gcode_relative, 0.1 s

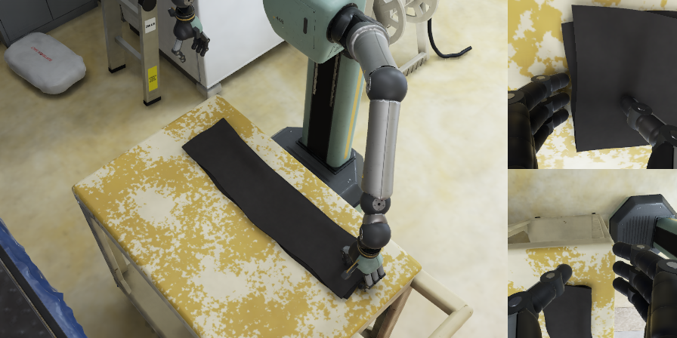R 399 -201 1029, 0 0 -100, -100 -1 0, 45, tips 0 -32 145, 23 31 147, 0 31 147, -23 31 147. L 502 659 860, 1 -6 -100, -1 -100 6, 56, tips 0 41 145, 23 -34 147, 0 -33 146, -23 -35 146. Camera 1192 1030 2355, -38 -45 -81, -75 67 -1

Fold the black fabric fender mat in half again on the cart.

T1 G91 G1 X0.0 Y0.0 Z0.0 A0.0 B0.0 C0.0 S45.6
T2 G91 G1 X0.0 Y0.0 Z0.0 A0.0 B0.0 C0.0 S38.2
T2 M100 (index) 0.0 1.3 0.0
T2 M100 (middle) 0.0 1.4 0.0
T2 M100 (ring) 0.0 1.4 0.0
